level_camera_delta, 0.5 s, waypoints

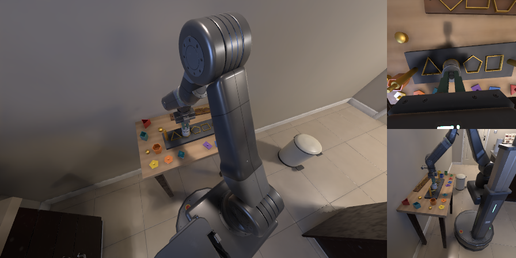R -48 605 483, 1 100 0, 93 -1 36, 12. Base. Head 54 52. Camera 1519, 0 79 61, 100 0 0

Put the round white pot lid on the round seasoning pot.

R500512500500500500513 B500500500
